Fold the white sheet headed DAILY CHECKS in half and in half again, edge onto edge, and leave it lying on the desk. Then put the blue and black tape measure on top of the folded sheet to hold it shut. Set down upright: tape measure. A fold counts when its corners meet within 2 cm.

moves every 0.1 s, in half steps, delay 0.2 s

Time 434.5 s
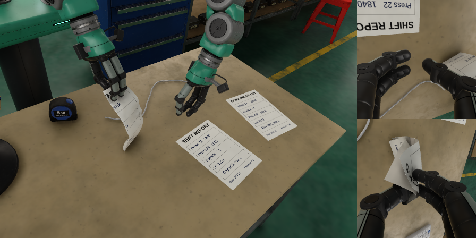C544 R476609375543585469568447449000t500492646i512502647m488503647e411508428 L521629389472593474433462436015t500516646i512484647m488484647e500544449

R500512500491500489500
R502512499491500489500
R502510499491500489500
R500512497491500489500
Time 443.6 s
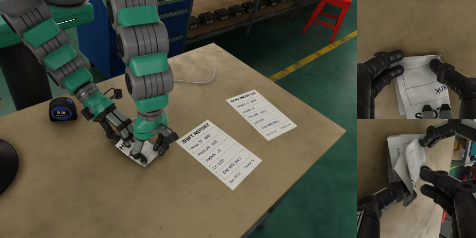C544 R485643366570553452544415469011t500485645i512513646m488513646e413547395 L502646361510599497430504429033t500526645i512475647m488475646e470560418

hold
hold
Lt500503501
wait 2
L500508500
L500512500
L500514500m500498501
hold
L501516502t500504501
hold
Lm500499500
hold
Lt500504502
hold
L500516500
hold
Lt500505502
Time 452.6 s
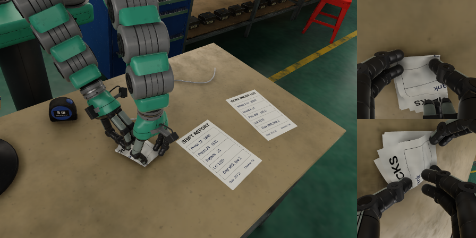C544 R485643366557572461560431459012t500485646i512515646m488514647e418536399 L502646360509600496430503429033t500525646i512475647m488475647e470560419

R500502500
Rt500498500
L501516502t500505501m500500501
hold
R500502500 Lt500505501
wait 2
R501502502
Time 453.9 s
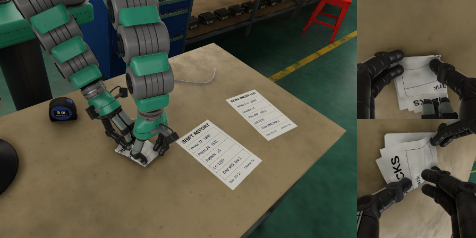C544 R485644366557572460559431459012t500485645i512515646m488514647e418537400 L502647360509599496430504429033t500526645i512475647m488475647e470560419

R505502506t500499501
R504500505 Lm500501500
R504500505
R504502505
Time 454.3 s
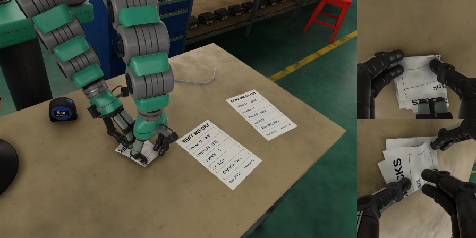C544 R486644367557572461560431459013t500484646i512515646m488514647e419537401 L502647360509599496430504429033t500526645i512475647m488475647e470560419

R504502505
R504502502
R503502500
Rt500500499
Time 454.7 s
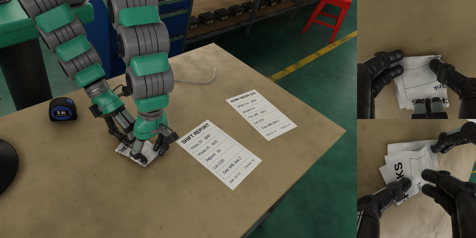C544 R487644368557572461559431459013t500484646i512515646m488514647e420537402 L502647360509599496430504429033t500526645i512475647m488475647e470560419

R500502500
hold
hold
Lm500501499
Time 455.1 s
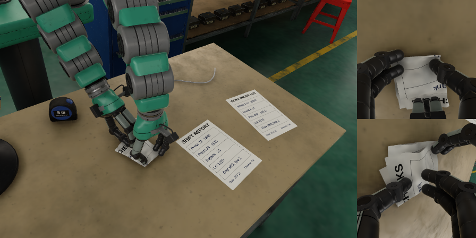C544 R487645369557572461559431459012t500485645i512515646m488514647e420537402 L502647360509599496430504429033t500526645i512475647m488475647e470560419

Rt500500501
R500502500
R500504500
R500506500
R502506499
Rt500498501 Lm500500501
R502504499t500497501
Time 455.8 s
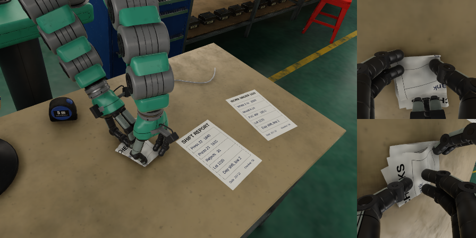C544 R487645369557572461559431459010t500487645i512515646m488514647e421538402 L502647360509600496430504429033t500525645i512475647m488476646e470560419

Rt500496501
R500504500
R500506500t500495501
Lm500499500
R503504500t500494502
R504504502500504500500 Lt500505502
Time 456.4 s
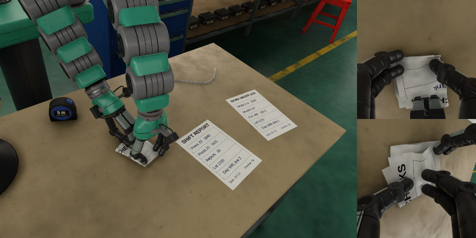C544 R487646369557572460559431459010t500488644i512515646m488514647e421538402 L502647360509599496430504429033t500526645i512475647m488476647e470560419

R504506502500506500500t500493503
R504506502500506500500
R505506503500506500500t500492503
R505506503500506500500
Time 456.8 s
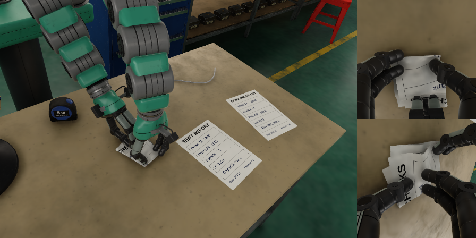C544 R487646369556572459558431457010t500487644i512515646m488514647e422538404 L502647360509599496430504429033t500525645i512475647m488475647e470560419

R505506503500506500500
R505506503500508500500t500491503
R505506503500508500500
R505506503500506500500t500490504
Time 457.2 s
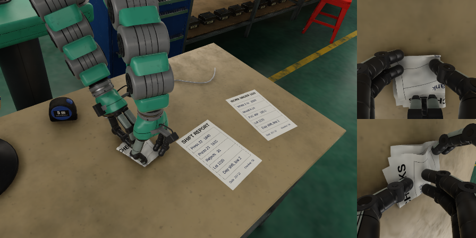C544 R488645369554572456556431455010t500487644i512515646m488514647e424538408 L502647360509599496430504429033t500525645i512475647m488475647e470560419

R505506503500506500500
R508506504500506500500t500489504
R508506504500506500500
R505508503500506500500
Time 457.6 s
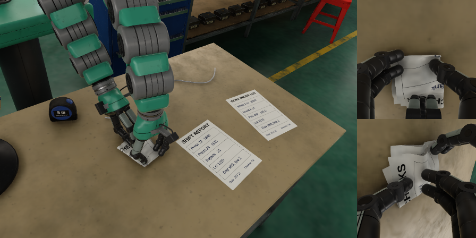C544 R488645370552572454554431453010t500487645i512515646m488514647e427538412 L502647360509599496430504429033t500525645i512475647m488475647e470560419

R505508503500506500500t500489503 Lm500501500
R505508503500508500500
hold
R502508503t500489503
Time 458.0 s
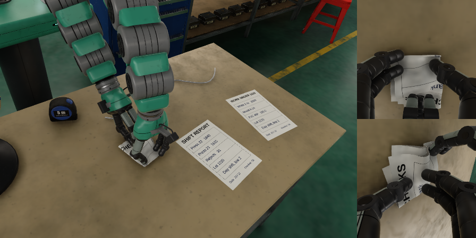C544 R489645370549572451551430450011t500486646i512515646m488514647e429538416 L502647360509599496430504429033t500525645i512475647m488475647e470560419

hold
hold
R498508501503500500500
hold
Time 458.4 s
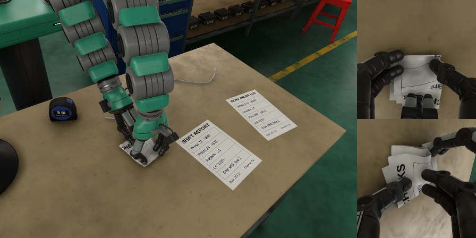C544 R490645370549571450551430449012t500485646i512515646m488514647e431539418 L502647360509599496430504429033t500525645i512475647m488475647e470560419

R500508503t500489502
hold
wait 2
R497508502501498502500t500491503
R496508501501496502500 Lt500505503
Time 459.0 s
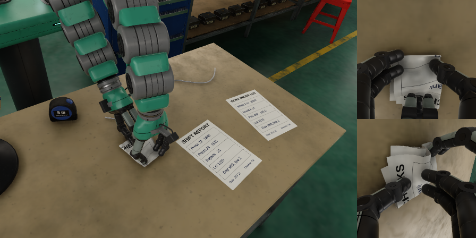C544 R490645370549572450550430449013t500484645i512515646m488514647e431539418 L502647360509599496430504429033t500525645i512475647m488475647e470560419

R494508499500492500500
R494508499500492500500
R494508499501492502500t500492503
R495506497501492502500
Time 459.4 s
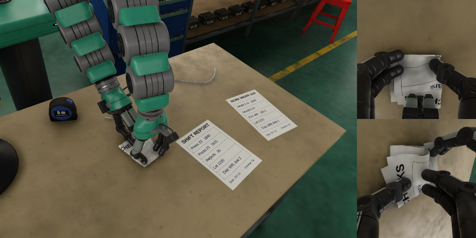C544 R489645370550572451552430451013t500484645i512515646m488514647e429538415 L502647360509599496430504429033t500525646i512475647m488475647e470560419

R495506497500492500500 Lt500506501
R495506497500492500500
R495506497501492502500
R498506497501492502500
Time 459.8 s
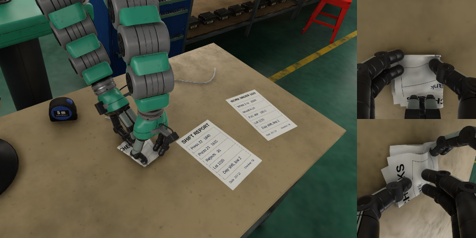C544 R488645370553572455555430454012t500485645i512515646m488514647e426538411 L502647360509600496430503429033t500525646i512475647m488475647e471560419

R498506497500492500500
R496506495500492500500
R493506495500492500500t500492502
R493504495500492500500 Lm500499500
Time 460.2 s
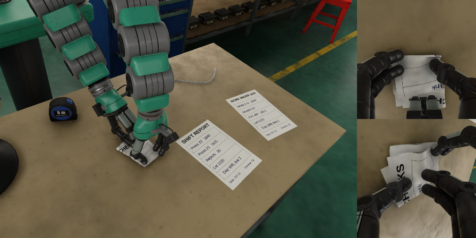C544 R488645369556572458558430457012t500485645i512515646m488514647e423538406 L502647360509599496430503429033t500525645i512475647m488476647e471560419

hold
R499506498
R500506500501498502500t500493502
Rt500493502
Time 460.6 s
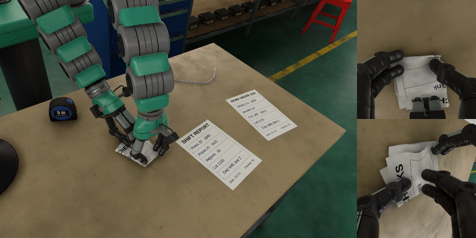C544 R487645368557572460559430460013t500484645i512515646m488514647e421538402 L502647360509599496430504429033t500525645i512475647m488475646e470560419

hold
Rt500494503
R500500500t500492503i500501501m500501500
Rt500487502i500505501m500505500
R500498500499500498500t500487501i500505500
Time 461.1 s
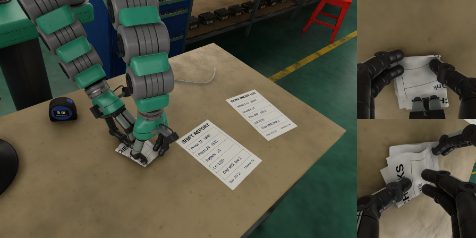C544 R487645368557572461560431460012t500485645i512515646m488514647e420538402 L502647360509599496430504429033t500525645i512475647m488475646e470560419

R497496500t500487501 Lm500499501
R497492500500502497500
R497488500499502496500
R497486500
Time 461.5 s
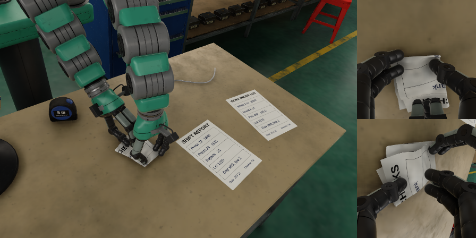C544 R487643368558571460559430460025t500477646i512519646m488519647e420537402 L502647360509600496430504429033t500525645i512475647m488475647e470560419

R493486501t500499500
R488488502t500504499 Lm500499500
R483490504500500500500t500507499
R478490505t500507499
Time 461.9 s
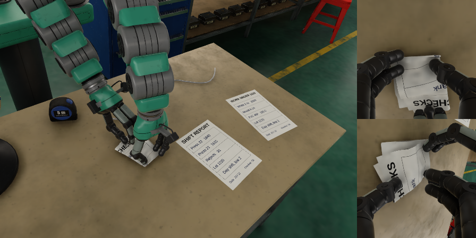C544 R486640368559570459557428460031t500471647i512520646m488519647e418535402 L502647360509599496430504429033t500525645i512475647m488475647e470560419

R477492503
R478494502
R480498501
R481500502
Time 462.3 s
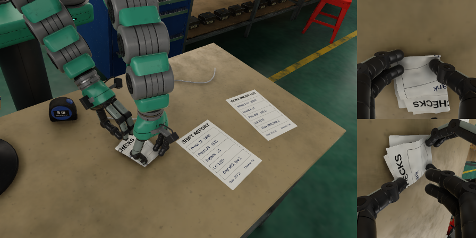C544 R482638369559570460557428460024t500478646i512520646m488519647e414533401 L502647360509600496430504429033t500525645i512475647m488475647e470560419

R484502502
R486504501
R486504501 Lt500506502
R488504502 Lm500498500
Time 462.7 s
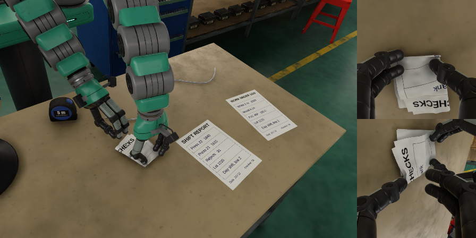C544 R477638370559570459557428460023t500479646i512520646m488519647e411532400 L502647360509600496430504429033t500525645i512475647m488475647e470560419

R493504501
hold
R500500500 Lm500499500
hold
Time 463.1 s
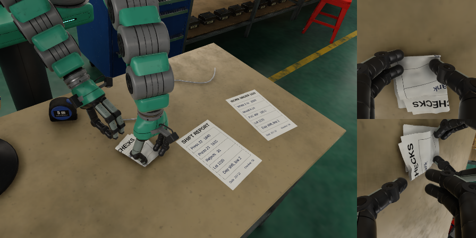C544 R475639370559570459557428460023t500479646i512520646m488519647e409532399 L502647360509599496430504429033t500525645i512475647m488475647e470560419

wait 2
R500502497497496502500
R501502494494492505500
R501502492492490506500 Lm500500501
R501502492492490506500
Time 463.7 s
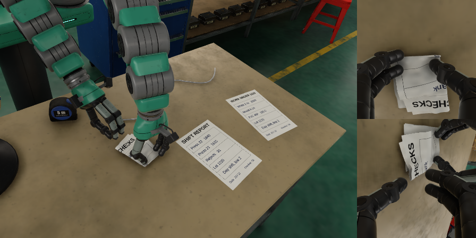C544 R475639370559570460559428463023t500479646i512520646m488519647e409532399 L502647360509599496430504429033t500525645i512475647m488474646e470560419

R503500490491488507500
R504500489487484510500
R504500486486484511500
R504502486487484510500
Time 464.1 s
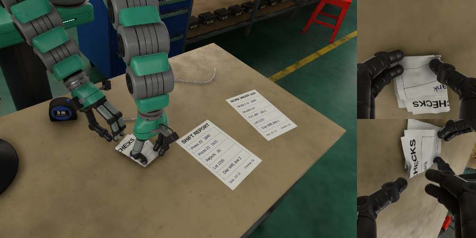C544 R475640368559570460564429471023t500479646i512520646m488519647e411532400 L502647360509599496430504429033t500526645i512475647m488475647e470560419

R506502488486482511500 Lm500500499
R504504489487482513500
R505506491486482514500
R505506491484482512500
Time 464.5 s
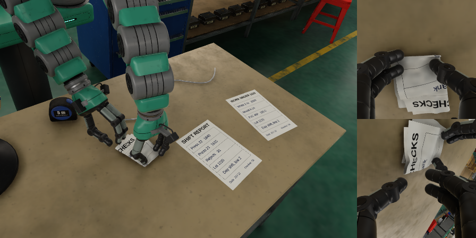C544 R477640365558571460574433489023t500479646i512520646m488519647e413532401 L502647360509599496430504429033t500526645i512475647m488475647e470560419

R508504491486480511500
R509504493486480511500
R512504493486482511500
R512506493487482513500
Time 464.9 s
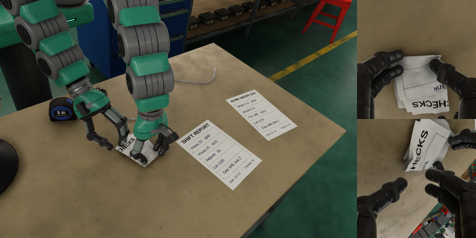C544 R478641363557572461580440507023t500479646i512520646m488519647e416532403 L502647360509599496430504429033t500526645i512475647m488475646e470560419

R511508494489484512500 Lt500505502
R508508497490484510500
R508508497489486509500
R509510495491488507500
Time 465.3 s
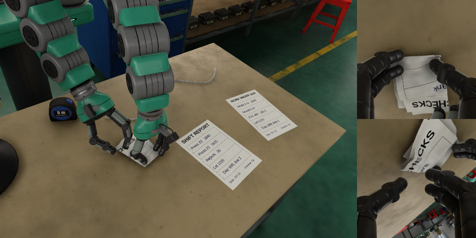C544 R480642362556574462583449522023t500479646i512520646m488519647e419534405 L502647360509599496430503429033t500526645i512475647m488475646e470560419

R512512498494490505500
R513512500495494504500
R508506501
R507502502
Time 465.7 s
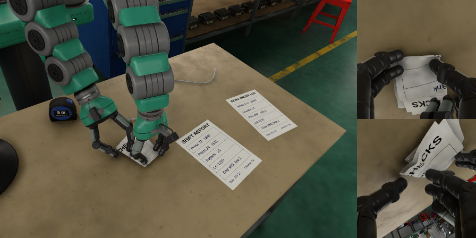C544 R482645361555574462583455532023t500479645i512520646m488519647e422536405 L502647360509599496430503429033t500525645i512475647m488475646e470560419

R505502503
R505502503t500498501
R505500503
R505500506
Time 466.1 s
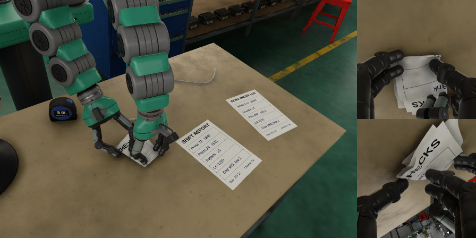C544 R483645362555574462583456533021t500481645i512520646m488519647e423537407 L502647360509599496430503429033t500525645i512475647m488475646e470560419

R506502508t500498501
R507502505t500498501
R507502505
R507502505
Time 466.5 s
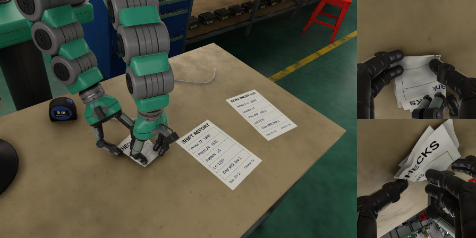C544 R484645363555574462583456533022t500480645i512520646m488519647e424537409 L502647360509599496430503429033t500525645i512475647m488475646e470560419

R507502505t500498501
R505502506 Lm500500501
R505502506
Rt500498500
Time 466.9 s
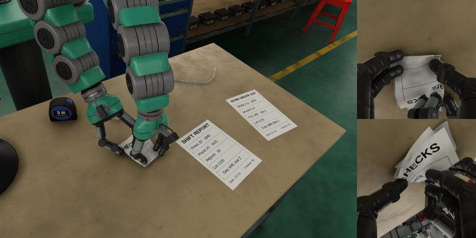C544 R485645364555574462583456533023t500480646i512520646m488519647e425537410 L502647360509599496430504429033t500525645i512475647m488475646e470560419

hold
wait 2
R504502502500498500500t500495501i500503501m500503500
R505502503498496501500t500493501i500504501m500505500 Lm500501500
R505502503497494502500t500493501i500504500
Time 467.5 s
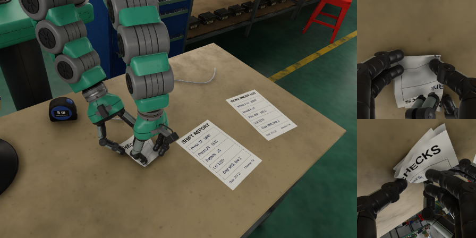C544 R486645364555574462583455533023t500479645i512520646m488519647e425537410 L502647360509599496430504429033t500525645i512475647m488475647e470560419

R505502503495492504500
R504502505495492504500t500495501
R502502503495492504500
R502504503494490505500
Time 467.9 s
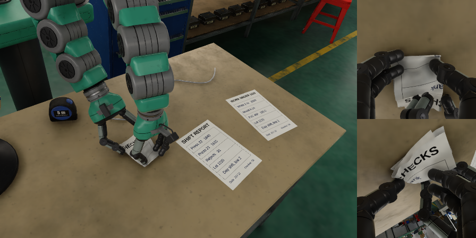C544 R487644365555574462582458538031t500475645i512523647m488524647e426537411 L502647360509599496430504429033t500526645i512475647m488475647e470560419

R504504505494490505500
R504504505494490505500
R502504503494490505500t500499500
R500504503492490503500
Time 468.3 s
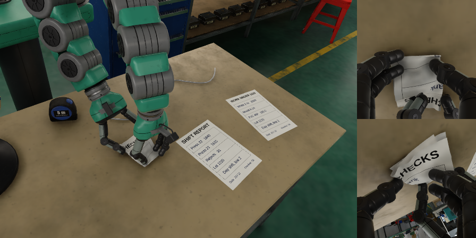C544 R487644366555574462581463545034t500473646i512524647m488524647e426537413 L502647360509599496430504429033t500525645i512475647m488475647e470560419

R500506503491490505500t500501500
R501506504492490506500t500503499i500498499m500497499
R502504503494490505500t500507498i500495499m500494498 Lm500500499
R502504503494490505500t500511497i500492498m500491497
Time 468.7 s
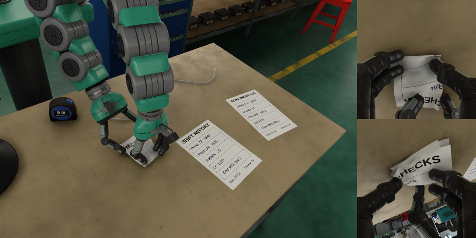C544 R487645367555574462579469553034t500472646i512524647m488524647e427538415 L502647360509599496430504429033t500526645i512475647m488475647e470560419

R500502503494490505500t500508498i500495499m500494499
R500502503495492504500t500501500i500499500m500499500
R500502503494492502500t500493503i500506502m500507502
R500502503494494502500t500492503
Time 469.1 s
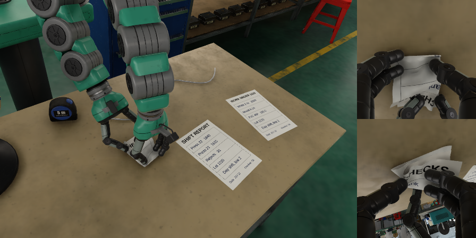C544 R488645367555575462575475561019t500481643i512518645m488516645e428539417 L502647360509599496430504429033t500525645i512475647m488475646e470560419

R498500501497496502500t500493502
Ri500502500 Lm500500501
hold
hold
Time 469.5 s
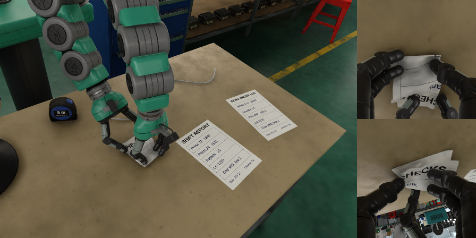C544 R487645368555574462573479565030t500475646i512523647m488522646e428539418 L502647360509599496430504429033t500525645i512475647m488475646e471560419

hold
R500502500498498501500t500502500i500499500m500499500
R500504500497496502500t500507498i500495499m500495499
R499504498497494502500t500511497i500492498m500492498
R499502498495494504500t500512497i500492498m500492498
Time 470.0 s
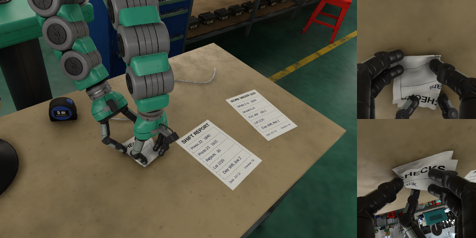C544 R487646368555574462572480566031t500474646i512523646m488523647e428539418 L502647360509599496430504429033t500525645i512475647m488475647e470560419

R499500498495494504500t500506498i500495499m500496499
R498500501495494504500t500500501i500500501m500500501
R498502501492494503500i500501501
R498502501492492503500
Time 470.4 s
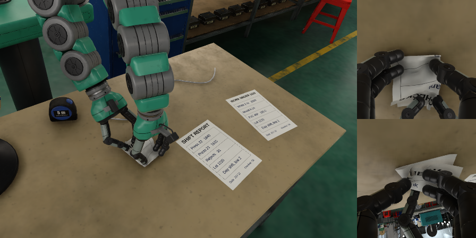C544 R487646368555575462570484570013t500485643i512515645m488515645e428539418 L502647360509599496430504429033t500525645i512475647m488475647e470560419

R498502501495492504500m500499500
R498502501495494504500m500499500
R498502501495494504500
Rt500499501i500500501m500501501
